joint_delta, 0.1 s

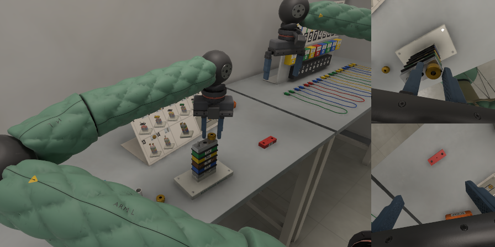R joints 117 33 -88 102 -64 101 -108, 683 -51 282, 0 0 -100, 0 100 0, 110. L joints 124 61 -101 129 114 -95 -132, 551 259 167, 0 0 -100, -32 -95 0, 34. Torso joints 477. Camera -14 489 561, 83 -22 -51, -26 -96 -2

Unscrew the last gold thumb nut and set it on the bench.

R500500500501500500500500 L492501508501498498358500
